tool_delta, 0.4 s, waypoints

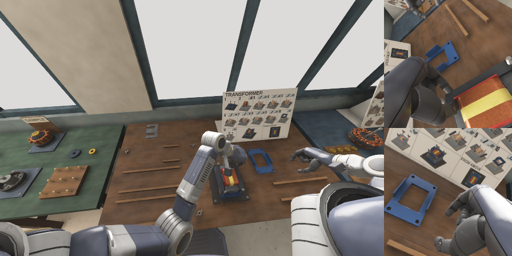R 465 539 247, -19 98 -1, -9 -1 100, 24, tips 15 20 124, 15 74 125, 6 44 74, -10 41 66, -21 39 59. L 200 576 261, 5 100 1, -99 5 -12, 6, tips 16 -33 124, 15 -62 125, 7 -45 62, -10 -43 56, -22 -41 51. Base. Camera 1456, 0 76 65, 100 0 0

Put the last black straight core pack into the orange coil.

R500500500t501500500i500500500m500500500r500500500l500500500 L500500502500500500494t500492498i501510497m500500500r500501500l501501500 B500500500
